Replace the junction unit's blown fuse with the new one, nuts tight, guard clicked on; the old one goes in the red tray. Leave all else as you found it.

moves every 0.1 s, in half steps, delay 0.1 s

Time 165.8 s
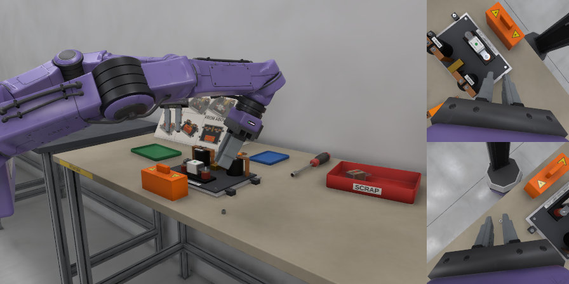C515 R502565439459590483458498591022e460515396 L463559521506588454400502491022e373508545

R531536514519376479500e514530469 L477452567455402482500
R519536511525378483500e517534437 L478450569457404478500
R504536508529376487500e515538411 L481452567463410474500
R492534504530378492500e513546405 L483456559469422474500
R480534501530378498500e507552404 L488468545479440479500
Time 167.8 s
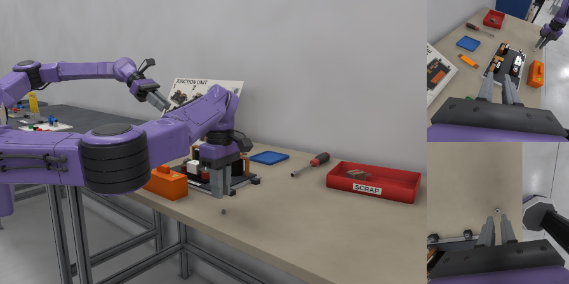C515 R501585441500600500434500425017e462538367 L457545542571558460451500413022e334515562

R504542496
R502528498
R500518498
R500510498
R500504500
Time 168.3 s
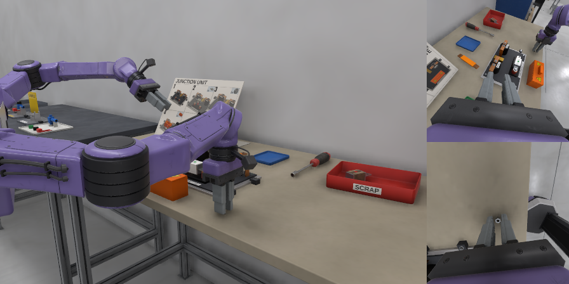C515 R502593440499600500435499424017e462541366 L457545542571558460451500413022e334515562

hold
hold
R500500500500500500483
hold
hold
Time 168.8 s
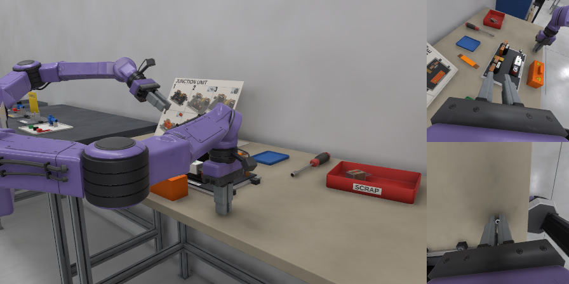C515 R502593440500600500435499424009e462541367 L457545542571558460451500413022e334515562

hold
R500498500
R500496500
R500488500
R500474502500498500500
R498456504500494500500
R495446516500482500500
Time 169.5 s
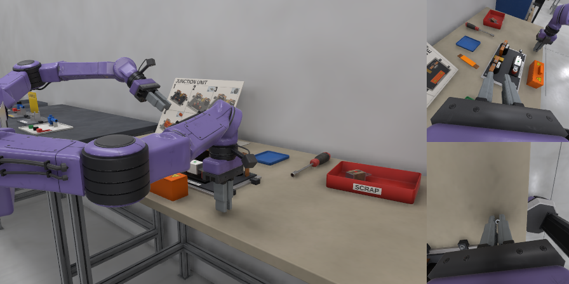C515 R502588440500600500437500423009e462539367 L457545542571558460451500413022e334515562

R492442530500468500500e507484526
R487450551500448500500e510492545
R483460567500430500500e509498559
R480470579500416500500e509500569
R478478583500410500500e506502574
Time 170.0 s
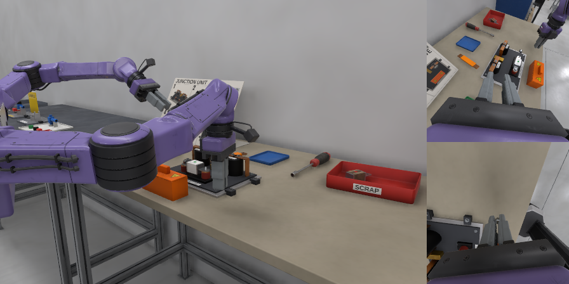C515 R499579453499600499478499402009e464537376 L457545542571558460451500413022e334516561

R478480585502410500500e504504578
R478480585502410500500e498508580 Le500500500
R480478585502410498500e494508580
R480480585500408498500e490504586
R480480585500408498500e484506587
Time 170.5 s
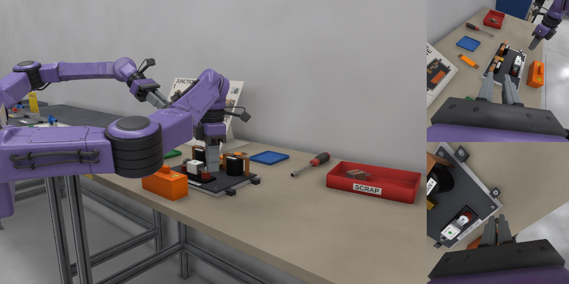C515 R495575470500600499540500408009e463538394 L457544542571558460451500413022e334516561

R478482583500410500500
R480488577502418500500
R483498567502428500500
R488512547502448498500
R492524532502466498500
